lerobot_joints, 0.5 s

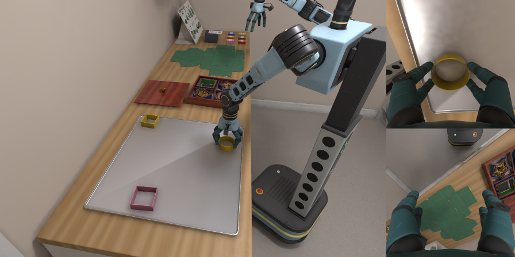R joints 96 30 -68 73 -92 115 134, 540 -179 1161, 0 0 -100, 0 100 0, 112, tips 19 -66 131, 19 66 131, -19 66 131, -19 -66 131. L joints 29 127 -79 131 -90 37 37, 196 478 884, 0 0 -100, 87 49 0, 60, tips 19 37 131, 19 -38 131, -19 -39 131, -19 38 131. Torso joints 731. Base. Camera -263 1132 1589, 56 -55 -63, -70 -71 0
{"right_j1.pos": 95.9, "right_j2.pos": 29.9, "right_j3.pos": -68.3, "right_j4.pos": 72.9, "right_j5.pos": -92.4, "right_j6.pos": 114.9, "right_j7.pos": 133.5, "right_grip.pos": 100, "right_thumb_x.pos": 18.6, "right_thumb_y.pos": -65.9, "right_thumb_z.pos": 131.2, "right_index_x.pos": 18.6, "right_index_y.pos": 65.7, "right_index_z.pos": 131.2, "right_middle_x.pos": -18.6, "right_middle_y.pos": 65.7, "right_middle_z.pos": 131.2, "right_ring_x.pos": -18.6, "right_ring_y.pos": -65.7, "right_ring_z.pos": 131.2, "left_j1.pos": 29.0, "left_j2.pos": 126.9, "left_j3.pos": -79.0, "left_j4.pos": 131.0, "left_j5.pos": -89.7, "left_j6.pos": 37.3, "left_j7.pos": 37.3, "left_grip.pos": 53, "left_thumb_x.pos": 18.9, "left_thumb_y.pos": 37.4, "left_thumb_z.pos": 131.1, "left_index_x.pos": 18.6, "left_index_y.pos": -38.4, "left_index_z.pos": 131.5, "left_middle_x.pos": -18.6, "left_middle_y.pos": -38.8, "left_middle_z.pos": 131.2, "left_ring_x.pos": -18.6, "left_ring_y.pos": 37.9, "left_ring_z.pos": 131.2, "t1.pos": 730.8, "forward.pos": 0.0, "left.pos": 0.0, "turn_left.pos": 0.0}

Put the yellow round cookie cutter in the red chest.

{"right_j1.pos": 96.0, "right_j2.pos": 29.8, "right_j3.pos": -68.3, "right_j4.pos": 72.8, "right_j5.pos": -92.4, "right_j6.pos": 115.0, "right_j7.pos": 133.5, "right_grip.pos": 100, "right_thumb_x.pos": 18.6, "right_thumb_y.pos": -65.8, "right_thumb_z.pos": 131.2, "right_index_x.pos": 18.6, "right_index_y.pos": 65.7, "right_index_z.pos": 131.2, "right_middle_x.pos": -18.6, "right_middle_y.pos": 65.7, "right_middle_z.pos": 131.2, "right_ring_x.pos": -18.6, "right_ring_y.pos": -65.7, "right_ring_z.pos": 131.2, "left_j1.pos": 31.3, "left_j2.pos": 130.1, "left_j3.pos": -78.3, "left_j4.pos": 132.5, "left_j5.pos": -86.4, "left_j6.pos": 39.8, "left_j7.pos": 34.5, "left_grip.pos": 40, "left_thumb_x.pos": 18.9, "left_thumb_y.pos": 33.4, "left_thumb_z.pos": 131.1, "left_index_x.pos": 18.6, "left_index_y.pos": -33.4, "left_index_z.pos": 131.5, "left_middle_x.pos": -18.6, "left_middle_y.pos": -33.8, "left_middle_z.pos": 131.2, "left_ring_x.pos": -18.6, "left_ring_y.pos": 35.2, "left_ring_z.pos": 131.2, "t1.pos": 729.7, "forward.pos": 0.2, "left.pos": 0.0, "turn_left.pos": 0.0}
